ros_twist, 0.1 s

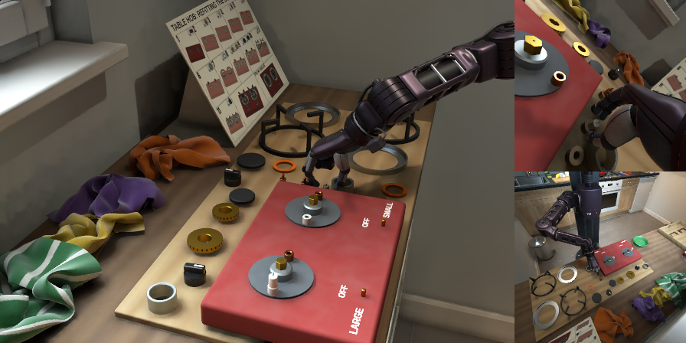R 551 -104 42, 0 0 -100, 98 19 0, 26, tips 12 20 104, 20 59 106, 5 59 105, -8 34 55, -18 33 50. Base. Camera 201 756 586, 44 -76 -49, -87 -50 0

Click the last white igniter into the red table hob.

twist: {linear: {x: 0.000, y: 0.000, z: 0.000}, angular: {x: 0.00, y: 0.00, z: 0.00}}
gripper: {position: 0.020}
thumb: {thumb_x: -0.002, thumb_y: 0.048, thumb_z: 0.000}
index: {index_x: 0.000, index_y: -0.061, index_z: 0.000}
middle: {middle_x: 0.000, middle_y: -0.048, middle_z: 0.002}
ring: {ring_x: 0.000, ring_y: 0.000, ring_z: 0.000}
little: {little_x: 0.000, little_y: 0.000, little_z: 0.000}
cmd_vel: {linear: {x: 0.000, y: 0.000}, angular: {z: 0.00}}
